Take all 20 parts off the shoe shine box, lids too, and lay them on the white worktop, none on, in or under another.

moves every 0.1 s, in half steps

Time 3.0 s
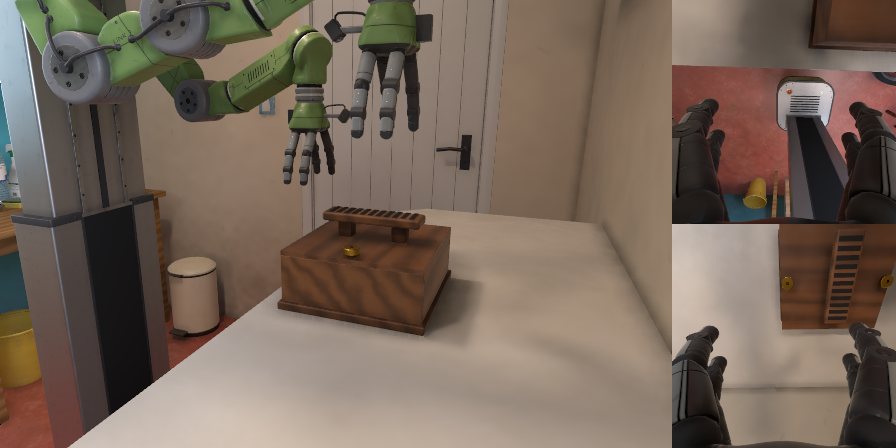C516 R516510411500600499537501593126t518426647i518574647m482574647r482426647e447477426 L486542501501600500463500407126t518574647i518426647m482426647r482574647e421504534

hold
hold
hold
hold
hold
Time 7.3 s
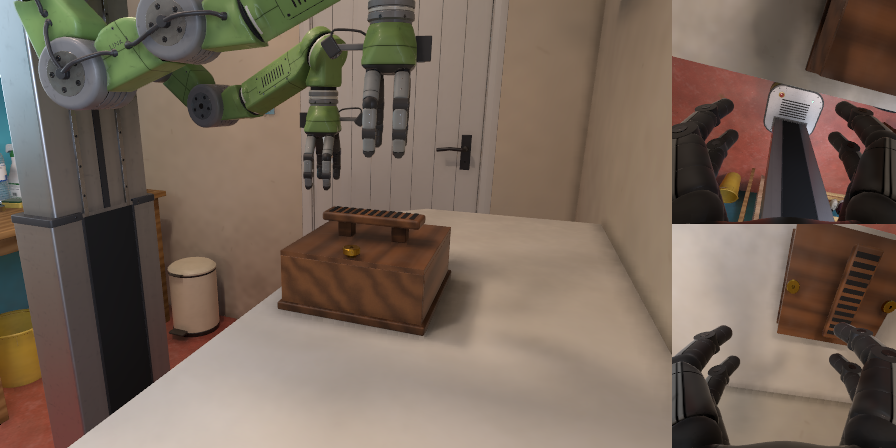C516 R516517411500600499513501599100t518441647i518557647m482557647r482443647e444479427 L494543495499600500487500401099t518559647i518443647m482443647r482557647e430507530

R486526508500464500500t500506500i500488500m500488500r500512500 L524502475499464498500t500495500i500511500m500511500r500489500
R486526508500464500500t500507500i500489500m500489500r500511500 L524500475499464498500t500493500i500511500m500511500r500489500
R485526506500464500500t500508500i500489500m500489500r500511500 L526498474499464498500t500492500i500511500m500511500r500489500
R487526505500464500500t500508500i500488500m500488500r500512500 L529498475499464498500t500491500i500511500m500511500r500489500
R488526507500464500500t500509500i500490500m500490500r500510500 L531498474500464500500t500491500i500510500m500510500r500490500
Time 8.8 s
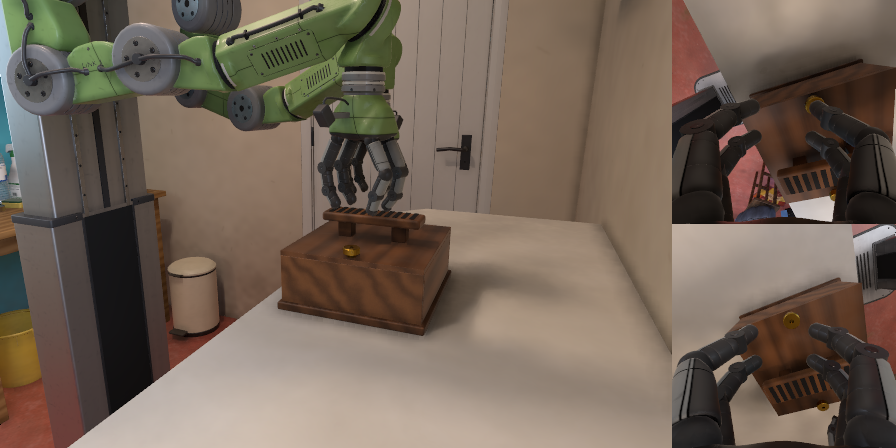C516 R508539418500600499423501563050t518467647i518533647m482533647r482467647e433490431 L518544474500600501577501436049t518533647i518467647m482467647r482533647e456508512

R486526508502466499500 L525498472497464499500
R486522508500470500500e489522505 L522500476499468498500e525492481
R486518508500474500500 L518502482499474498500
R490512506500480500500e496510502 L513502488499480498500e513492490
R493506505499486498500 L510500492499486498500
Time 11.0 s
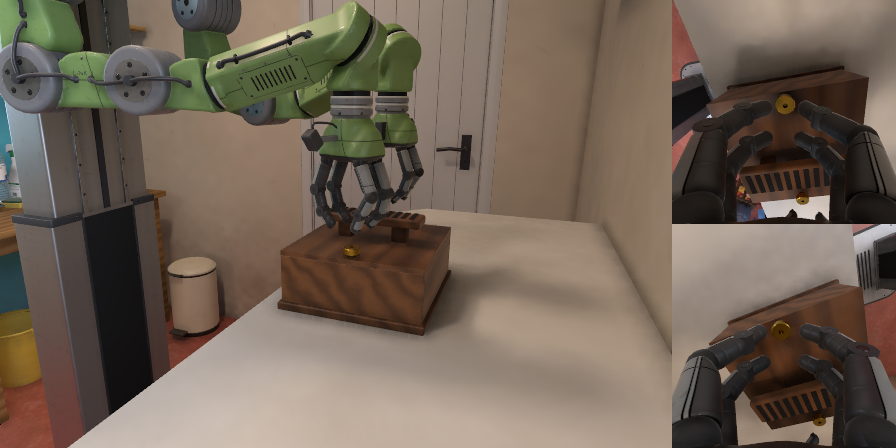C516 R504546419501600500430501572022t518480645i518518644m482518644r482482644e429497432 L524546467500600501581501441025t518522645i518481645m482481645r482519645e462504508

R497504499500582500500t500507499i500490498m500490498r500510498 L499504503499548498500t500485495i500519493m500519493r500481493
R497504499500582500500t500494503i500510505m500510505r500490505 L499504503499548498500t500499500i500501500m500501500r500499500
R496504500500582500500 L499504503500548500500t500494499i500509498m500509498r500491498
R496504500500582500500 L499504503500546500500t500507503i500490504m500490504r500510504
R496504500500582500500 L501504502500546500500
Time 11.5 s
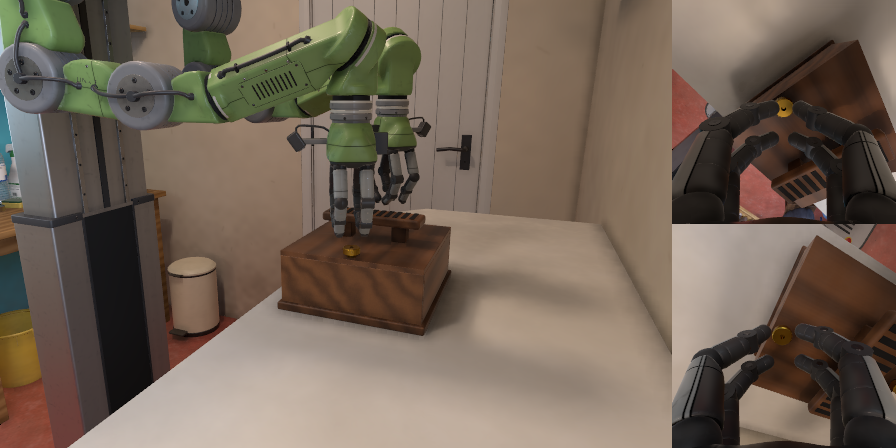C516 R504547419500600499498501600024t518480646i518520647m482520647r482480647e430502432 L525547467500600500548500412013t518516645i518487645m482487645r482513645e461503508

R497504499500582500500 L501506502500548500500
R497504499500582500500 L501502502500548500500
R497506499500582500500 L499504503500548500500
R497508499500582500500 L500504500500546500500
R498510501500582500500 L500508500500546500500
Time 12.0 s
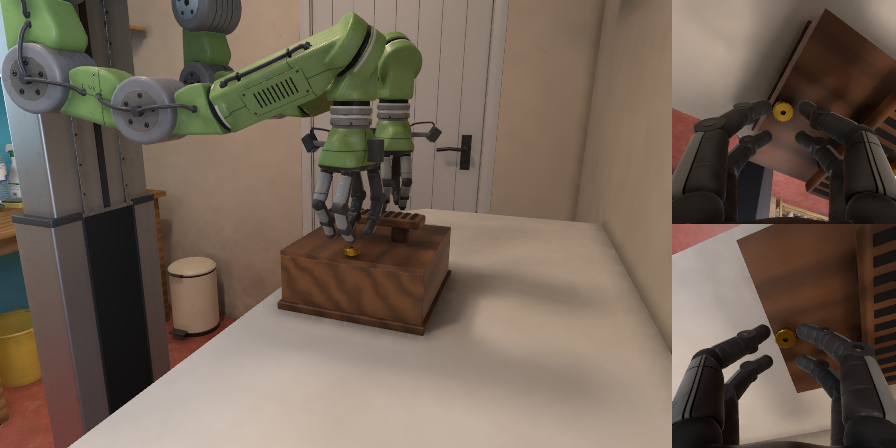C516 R504549418499600499568501573025t518479646i518521647m482521647r482479647e430507432 L526549467500600501505501400025t518521647i518479647m482479647r482521647e461502508

R498510501500582500500 L500510500497546499500
R498510501499580498500e502514499 L496514502500544500500e499504503
R498510501499580498500 L494514502500542500500
R496512502502582499500 L496514502500542500500
R498514501502580499500 L497514503499542498500
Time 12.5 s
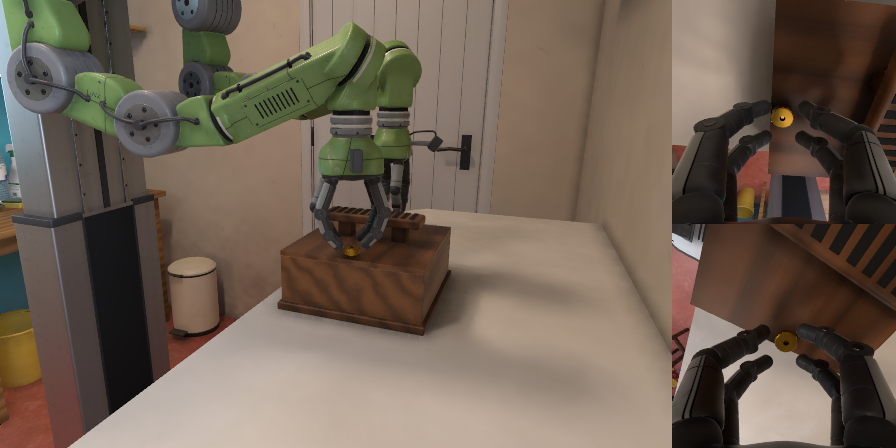C516 R504552418499600500600501506025t518479646i518521647m482521647r482479647e431512432 L525553467500600500465500407025t518521647i518479647m482479647r482521647e461502509

R497514499500572500500 L498514501499538498500
R496512500500562500500 L498512501500532500500
R496510500499546498500 L498508501500524500500
R498508501499532498500 L498504501500518500500
R498504501500518500500
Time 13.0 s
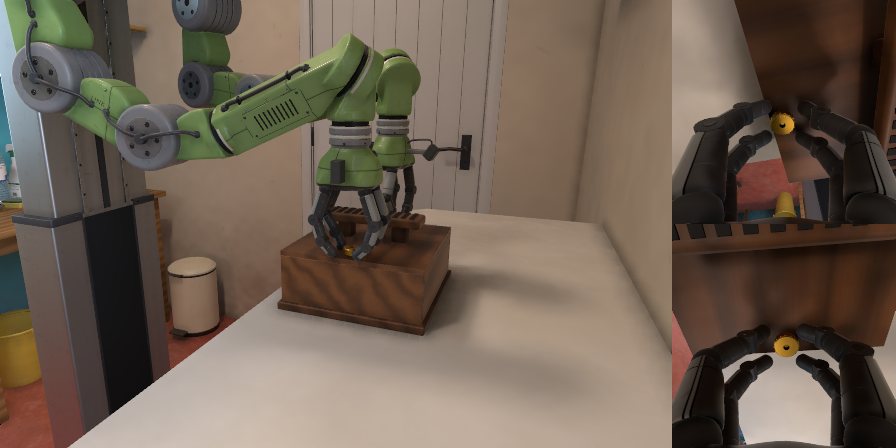C516 R504556417500600500590500457025t518479646i518521647m482521647r482479647e431517432 L525556466500600500441500420025t518521647i518479647m482479647r482521647e460502509

hold
hold
hold
R501498502t500504500i500495500m500495500r500505500 L497502503t500495500i500505500m500505500r500495500
R503496501 L497504503
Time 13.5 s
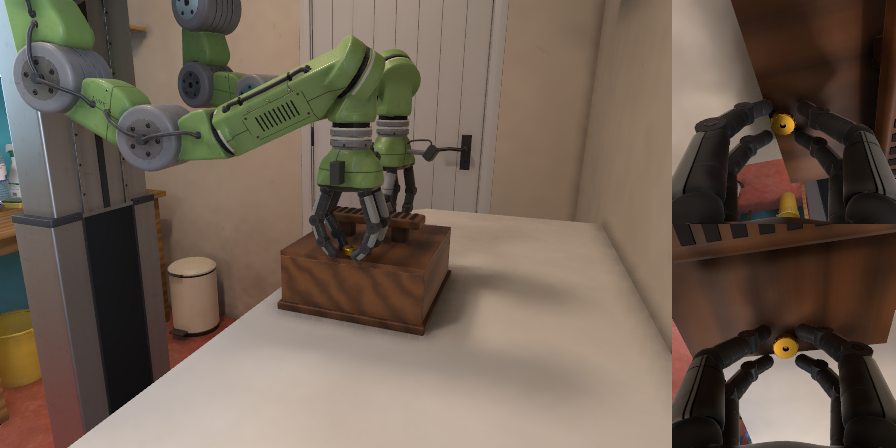C516 R504556418499600500589501454021t518481646i518519647m482519647r482481647e431517432 L525556467500600500440500420020t518518647i518482647m482482647r482518647e460502509

Rt500504500i500494500m500494500r500506500 Lt500495500i500506500m500506500r500494500
Rt500504501i500494500m500494500r500506500 L498500501t500495500i500506500m500506500r500494500
Rt500504501i500494500m500494500r500506500 Lt500495500i500506500m500506500r500494500
Rt500505500i500494500m500494500r500506500 Lt500495500i500506500m500506500r500494500
Rt500506500i500494500m500494500r500506500 Lt500495500i500506500m500501500r500494500
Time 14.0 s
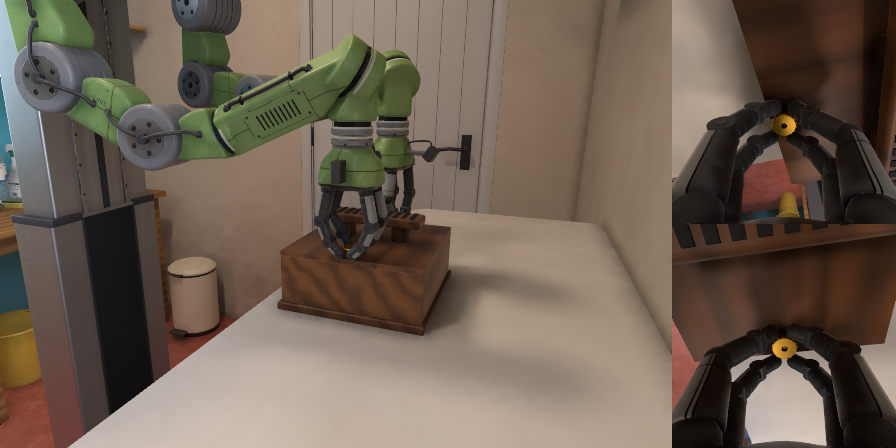C516 R504556418499600500589501454006t518488647i518510647m482510647r482490647e432516432 L525556467500600500440500420004t518510647i518490647m482487648r482510647e460502509

Rt500506500i500494500m500494500r500506500 Lt500495500i500506500r500494500
Rt500506500i500495500m500495500r500505500 Lt500495500i500505500m500500499r500495500
Rt500503499i500495498m500495498r500505498 Lt500497498i500506497m500509497r500494497
Rt500509496i500486494m500486494r500514494 Lt500491495i500515492m500519492r500485492
Rt500510495i500485493m500485493r500514493 Lt500485491i500524486m500525487r500477486
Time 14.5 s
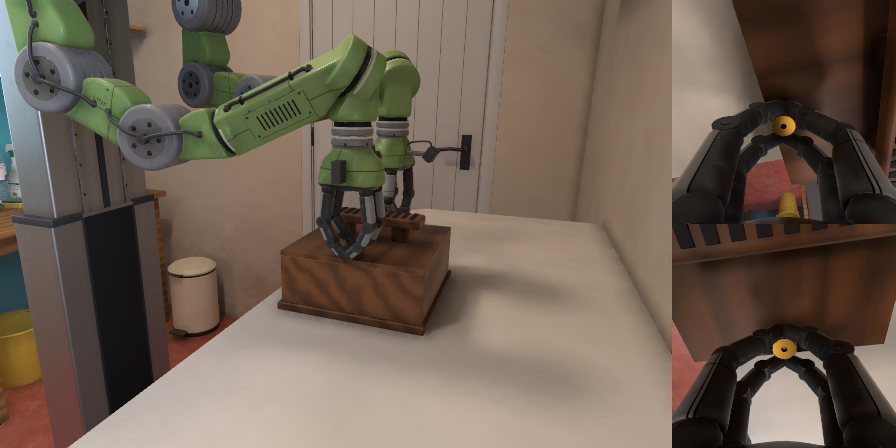C516 R504556418499600500589501454000t518494647i518505647m482506647r482494647e432516432 L525557467500600500440500420000t519505645i518494646m482494645r482505646e460503509

Lt500484491i500526485m500524487r500476486
Rt500502498i500495496m500495496r500505496 Lt500493495i500515491m500513492r500487491
Rt500488500i500511499m500510499r500490499 Lt500510500i500494498m500493499r500507498
Rt500480500i500521500m500521500r500479500 Lt500522502i500480501m500479502r500521501
Rt500481501i500523501m500521501r500479501 Lt500521502i500478501m500478502r500522502
Rt500489500i500515501 Li500483502m500484502
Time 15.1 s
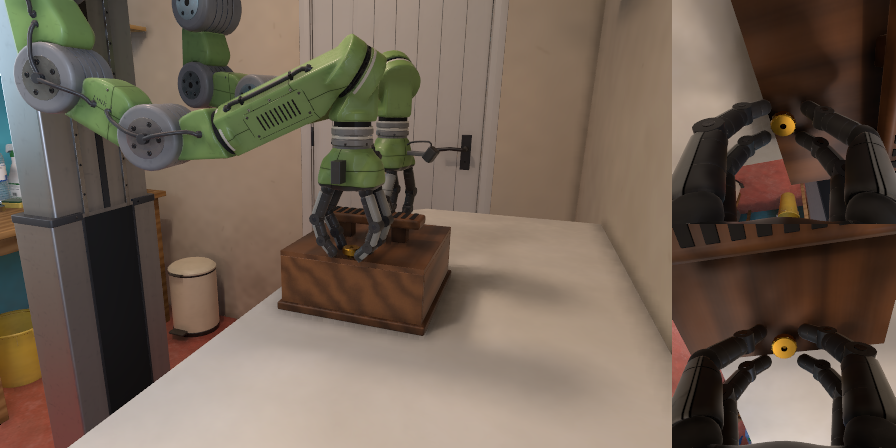C516 R504556417499600500589501454035t519474647i518525647m482525647r482476647e432516432 L525557467500600500440500420033t519526646i518476646m482476646r482523646e460503509

Ri500506500
Li500498500
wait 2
R497500499
R493500494 L492500506
R490500487 L485500511500502500500
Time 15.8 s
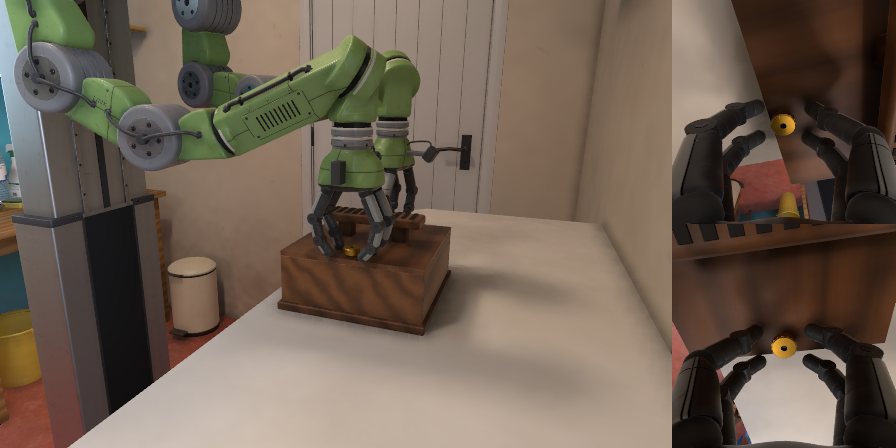C516 R504556417499600500589501454040t519472647i518528647m482528647r482472647e431516431 L525556467500600500440500420039t519528646i518472646m482472646r482528646e460503510

R489500483 L480502515
R487500484 L482502514
R489500489 L489502509r500501501
Lr500502501
hold
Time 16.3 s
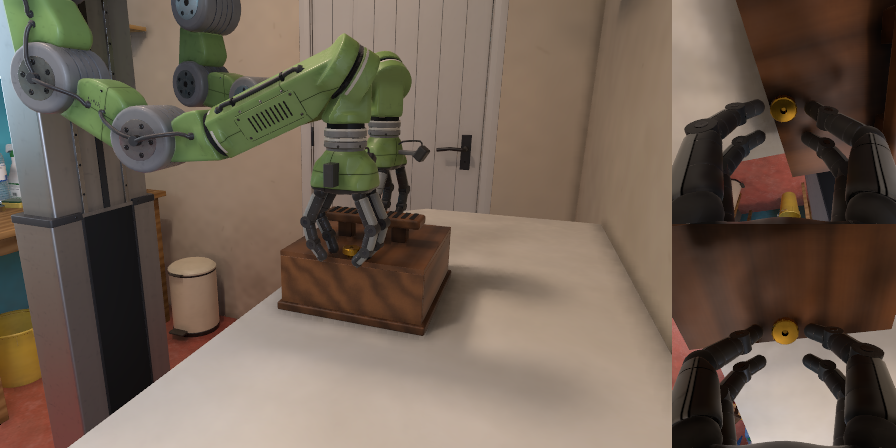C516 R502556414499600500589501454040t519472647i518528647m482528647r482472647e430517430 L522557469500600500439500421039t519528646i518472646m482472646r482527646e457504512

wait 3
R500500500
hold
hold
Lr500503501
hold
Rt500503500i500498501m500497500r500503500 Lt500498500i500502500m500503500r500499501
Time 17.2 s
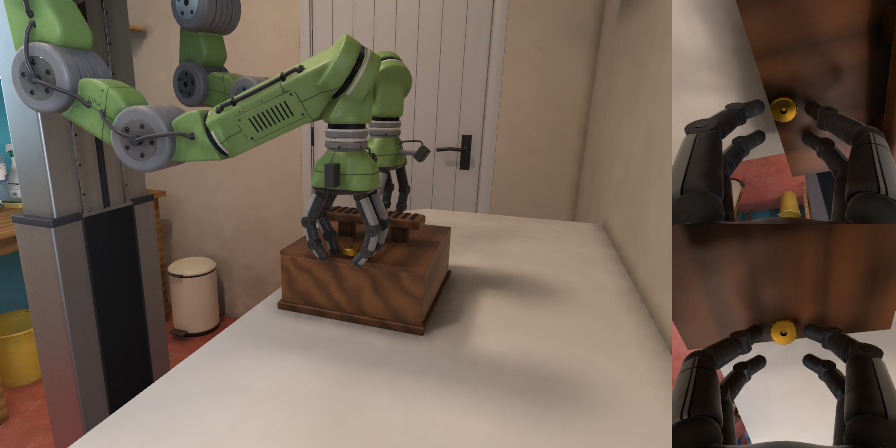C516 R502556413499600500589501454039t519472647i518527646m482528647r482472647e430517430 L522557469500600500439500421039t519528646i518472646m482472646r482527646e457503512

R498498501t500505500i500496500m500494500r500505500 L498500501t500496500i500505500m500505500r500496500
Rt500505500i500495500r500505500 L499498503t500496500r500495500
R499498503t500505500i500495500m500494500r500505500 Lt500496500i500505500m500505500r500495500
Rt500505500i500495500m500494500r500505500 Lt500496500i500505500m500505500r500495500
R496496502t500505500i500495500m500494500r500505500 Lt500496500i500504500m500505500r500495500
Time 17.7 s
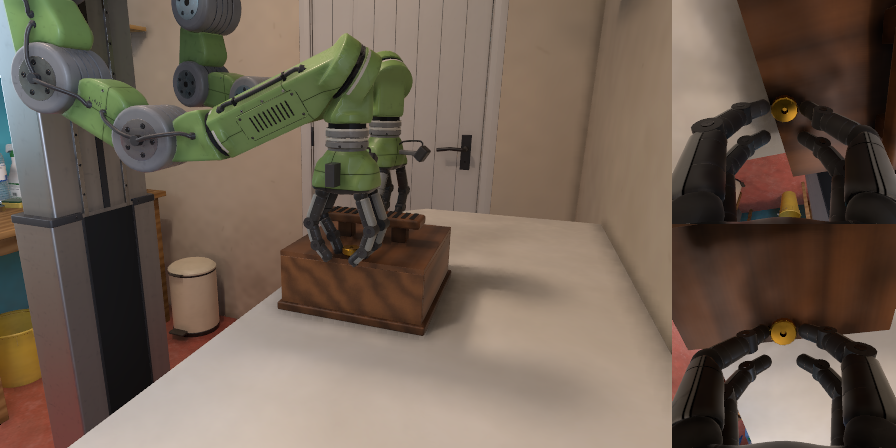C516 R502556414499600500589501454026t519479647i518522647m482520647r482479647e430517430 L522556470500600500439500421027t519522646i518479646m482479646r482523647e457503512

Rt500505500i500495500m500494500r500505500 Lt500496500i500505500m500505500r500495500
Rt500499500i500499500m500494500r500505500 Lt500496500i500505500m500505500r500495500
Rm500494500r500505500 Lt500501500i500500501m500505500r500495500
Rm500494500r500505500 Li500499500m500505500r500495500
R498500501m500494500r500505500 Lm500505500r500495500
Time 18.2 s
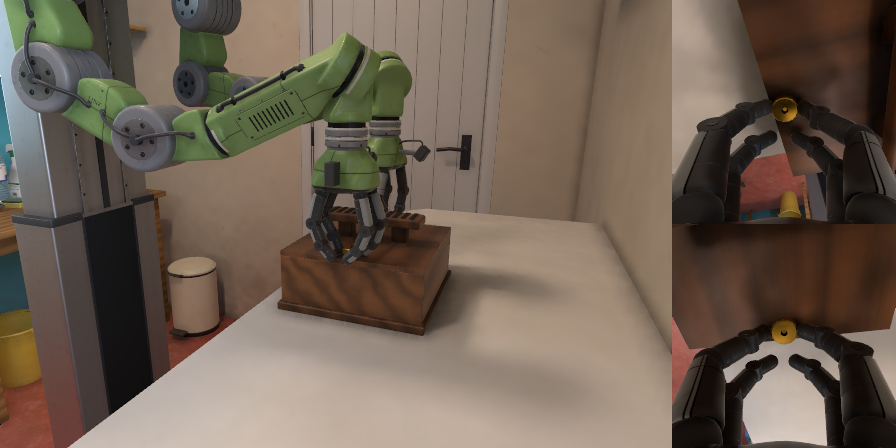C516 R502556413499600500589501454025t519480647i518521647m482512647r482486647e430517430 L522556470500600500439500421023t519520647i518481647m482486647r482515647e457503512

Rm500494500r500506500 Lm500505500r500495500
Rm500494500r500506500 Lm500505500r500495500
Rr500506500 Lm500505500r500495500
Rt500505499i500493498m500493497r500506498 Lm500505500r500495500
Rt500515494i500479491m500480488r500519489 Lm500504500r500495500
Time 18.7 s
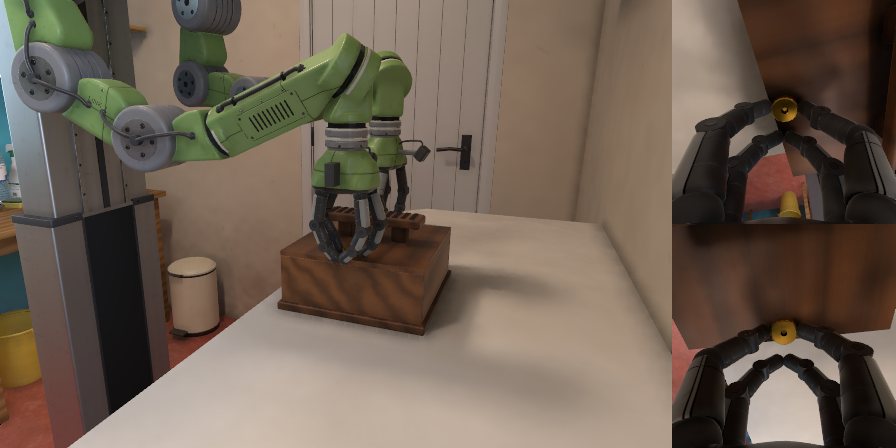C516 R502556413499600500589501454024t519480647i518520647m482506647r482492647e430517430 L522556470500600500439500421024t519521646i518480647m482493647r482508647e457503512

Rt500516494i500477491m500478487r500521488 Lt500490497i500515495m500513494r500487494
Ri500478490r500520488 Lt500480492i500529487m500526484r500474484
Rt500516493i500474488m500476485r500523486 Lt500474487i500538478m500535474r500465474
Rt500518492i500473487m500474484r500525485 Li500536479m500534476r500467476
Rt500515494i500477490m500478487r500521488 Lt500475488i500537479m500534476r500466477
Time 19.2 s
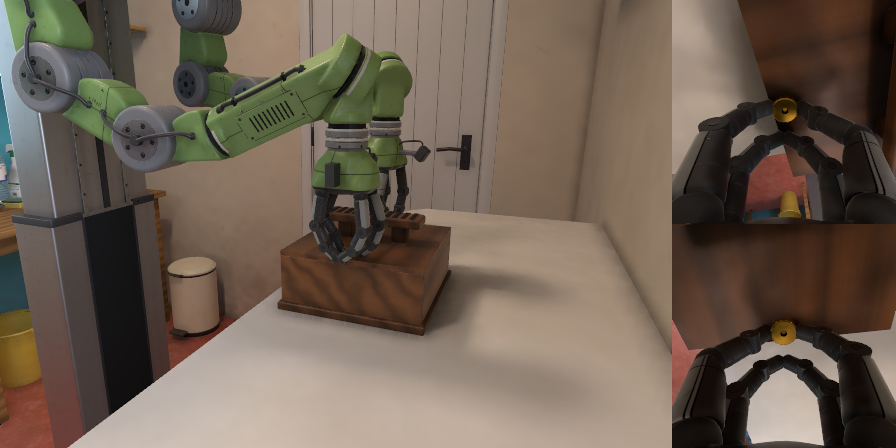C516 R502556413499600500589501454019t519483646i518518646m482504646r482494646e430517430 L522557470500600500439500421017t519517645i518484646m482496646r482505645e457503512

Rt500511496i500483494m500484491r500515492
hold
R496496502r500516492
R496494502
hold
Rt500513495i500478491m500480489r500520490
Rt500516493i500474488m500477486r500523487
Rt500519492i500471486m500473483r500527484
R498496501500494500500t500522489i500466482m500469479r500531480 L496498500500496500500
R500496500500488500500t500524487i500463479m500466475r500534476 L496498500500488500500
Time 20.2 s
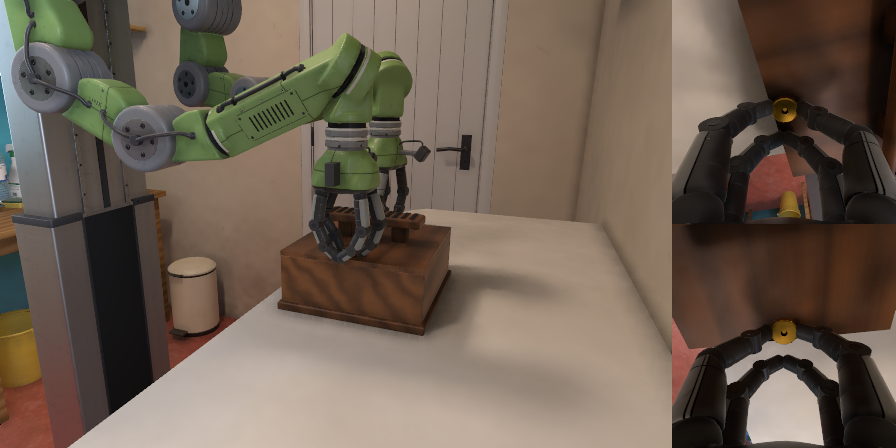C516 R502556413499600500590501456019t519483646i518518646m482503646r482494646e430517430 L522557470500600500440500420017t519517645i518484646m482496646r482505645e457503512

R500496500500478500500 L495496498498480501500
R502496499500470500500t500519492i500471486m500473483r500527484 L494496496498470501500
R503496501500466500500t500512496i500480492m500482490r500518491 L493496494500466500500
R503496501502464499500t500510496i500483493m500484491r500515492 L493496494500464500500
R502496499502464499500t500512495i500481492m500482490r500518491 L494496496500464500500
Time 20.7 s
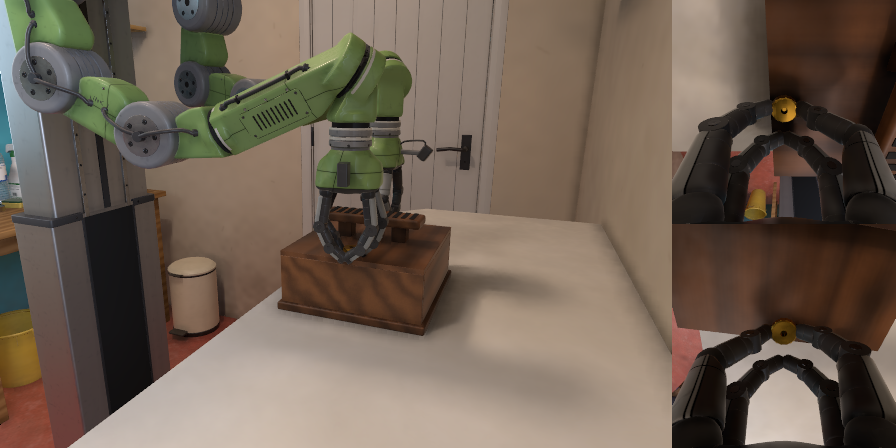C516 R504556413499600500598501481019t519482646i518518646m482504646r482493646e431515430 L522556469500600500463500407017t519517645i518483646m482496646r482505645e457505511

R503496501500464500500t500515493i500477489m500478487r500521488 L494496496499464498500
R503496503500464500500t500514494i500479491m500480489r500520489 L496496495499466498500
R503496503500464500500t500511496i500483493m500484492r500516492 L496496495500466500500
R502496504502466499500t500514494i500479491m500480489r500520490 L496496495500464500500
R502494504502466499500t500517493i500476489m500477486r500523487 L496496495500464500500
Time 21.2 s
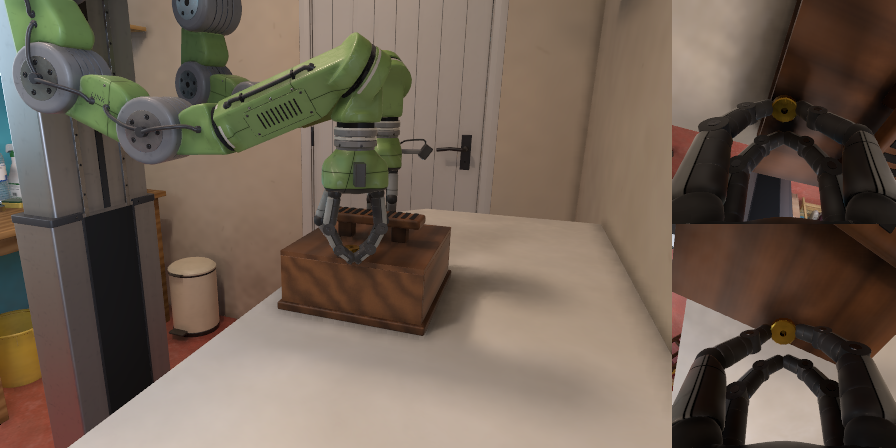C516 R505556413499600499599501514019t519482646i518518646m482504646r482493646e432514430 L521556467500600500495500400017t519517645i518483646m482496646r482505645e457506511

R501496502500466500500t500519491i500472486m500473483r500526484 L498496494498468501500
R501494502500470500500t500522489i500469483m500470480r500530481 L498496496497472499500
R499494503500478500500t500524488i500466481m500468477r500532478 L497496497499478498500
R499494503502484499500t500525488i500464480m500466476r500534477 L497496499500484500500
R499494503502490499500 L497496499500490500500
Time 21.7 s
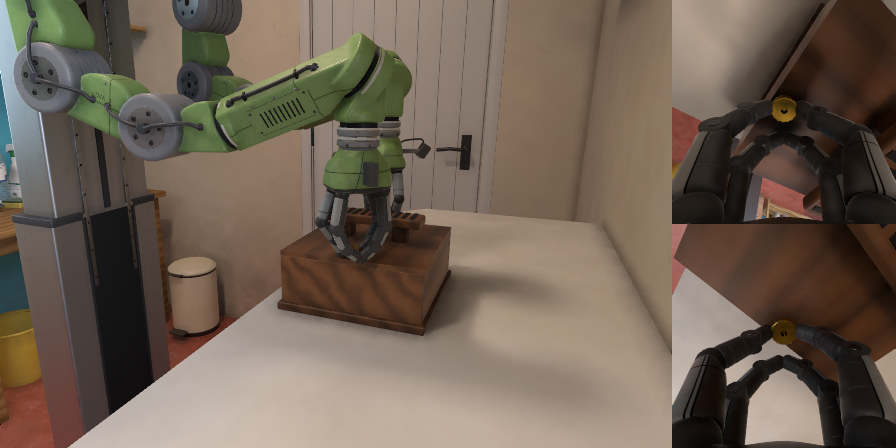C516 R506556413499600499593502536018t519483646i518517646m482503645r482494645e433512430 L521556467500600500518500402017t519517645i518483646m482496646r482505645e458507510

hold
R496494502499498498500
hold
R496494502500500500500
R498496501501494502500 L497496499499492498500
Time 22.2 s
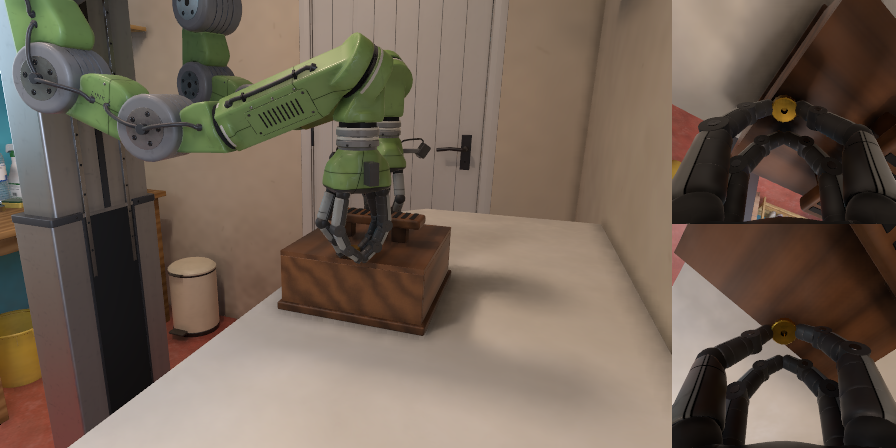C516 R506556413500600499592501539018t519483646i518517646m482503645r482494645e432513430 L521556467499600500521500402017t519517645i518483646m482496646r482505645e458507510

R501494502500480500500 L497496499500478500500
R502494504500464500500 L498496496500464500500
R502494506500450500500t500522489i500467482m500470479r500531480 L500496494500450500500
R503494507502442499500t500524488i500464479m500467476r500534477 L501496493500442500500
R504496509502438499500 L503496492499440498500
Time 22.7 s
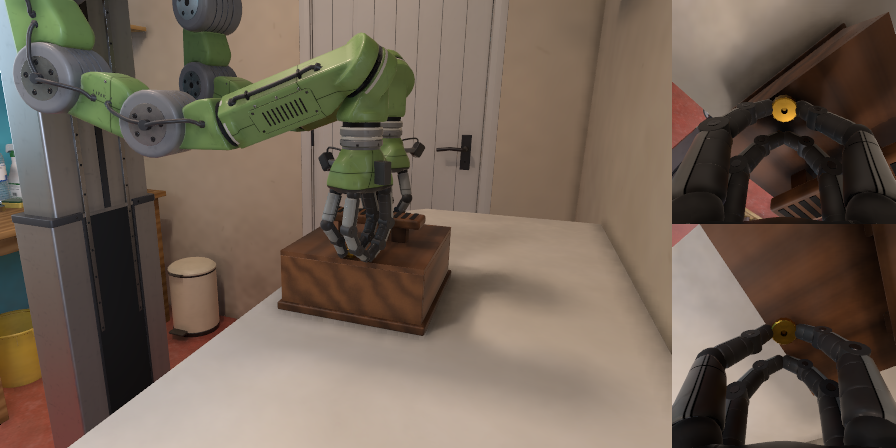C516 R508556414500600499573501569018t519483646i518517646m482503645r482494645e433511430 L522556465499600500555500416017t519517645i518483646m482496646r482505645e459509509

R502496510501438502500 L504498494499440498500
R500494511501440502500 L506498493500440500500
R500494511500440500500 L507498495500440500500
R498494512500440500500 L505496496500440500500
R498494512500440500500 L505496496500440500500
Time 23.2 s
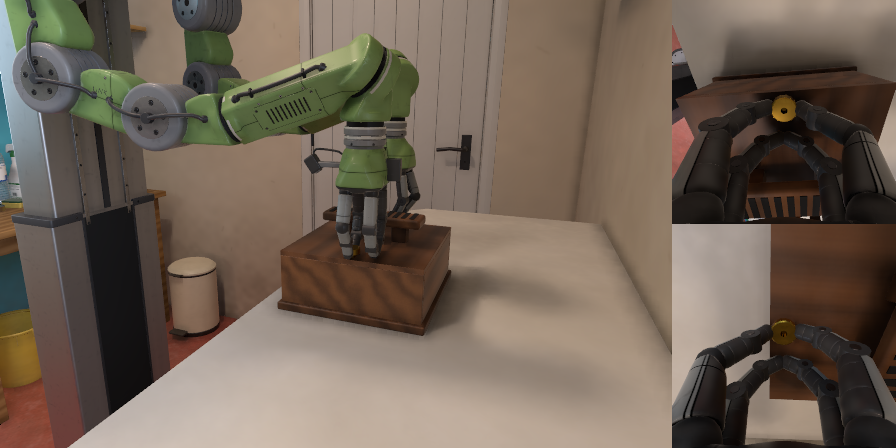C516 R509556417500600499524501597018t518483646i518517646m482503645r482494645e434509431 L524556464499600499591500458017t519517645i518483646m482496646r482505645e461511507

R496494512500440500500 L505496496500440500500
R494494511501438502500 L504496498499440498500
R494494511501438502500 L504496500500440500500
R494494511500440500500 L504496500500440500500
R491494510500440500500 L505496502500440500500
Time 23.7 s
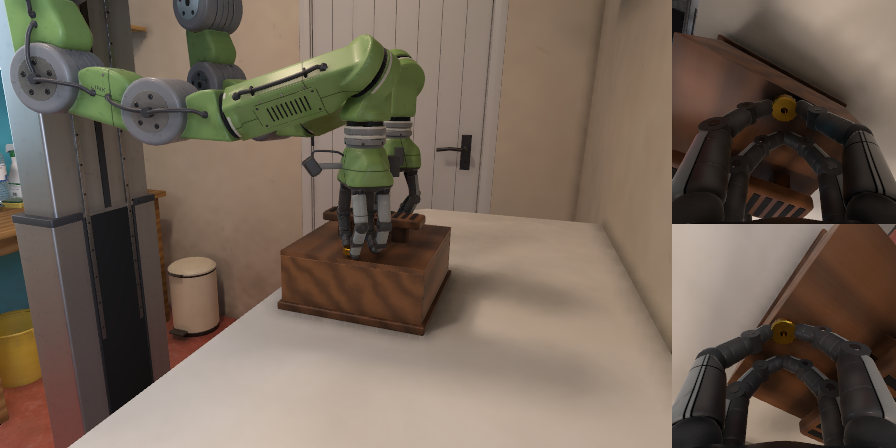C516 R509556419500600499474501597018t519483646i518517646m482503645r482494645e433507432 L525556464499600499600501507017t519517645i518483646m482496646r482505645e463512506

R491494510500440500500 L506496504500440500500
R490494508501440502500 L506496504500440500500
R490494508501440502500 L507496506500438500500
R490494506500440500500 L505496507500438500500
R487494505500440500500 L505496507502440499500
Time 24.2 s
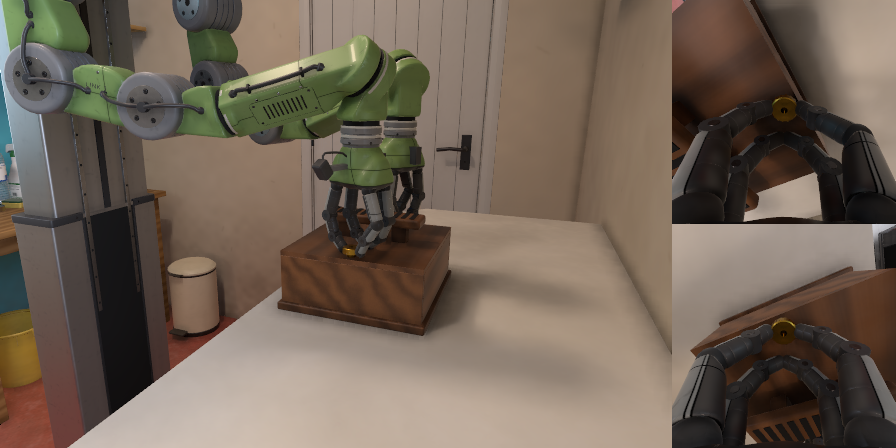C516 R508556422501600500423501564018t519483646i518517646m482503645r482494645e431505433 L527556465499600499577501564017t519517645i518483646m482496646r482505645e465514506

R487494505498440501500 L503496507502440499500
R486496503498440501500 L503496507500440500500
R486496502498440501500 L502496510500440500500
R487496501500440500500 L500496511500440500500
R487496499500440500500 L500496511500440500500
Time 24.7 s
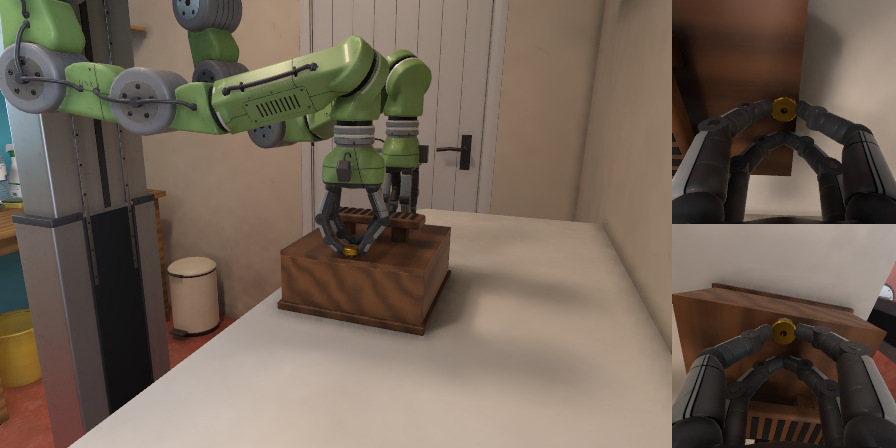C516 R505556423501600500401501512018t519483646i518517646m482503645r482494645e429503434 L528556466500600499531501595017t519517645i518483646m482496646r482505645e466516506

R486496497498440501500 L497496510500440500500
R486496497498440501500 L497494508500440500500
R486494497500440500500 L495494509500440500500
R487494495500440500500 L493494509500440500500
R487494495500440500500 L493494509501440502500
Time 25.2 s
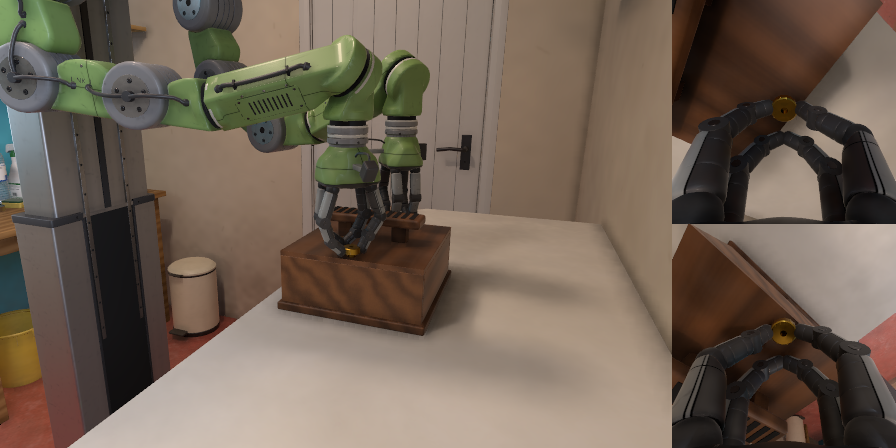C516 R502556422500600501409501458018t519483646i518517646m482503645r482494645e426501434 L528556468501600499476501597017t519517645i518483646m482496646r482505645e466519507

R488494492498440501500 L492496507501440502500
R488496492497440499500 L490496508500440500500
R490496491499440498500 L489494509500438500500
R492496490500440500500 L489496509500440500500
R492496490500440500500 L490496506500440500500i500538477
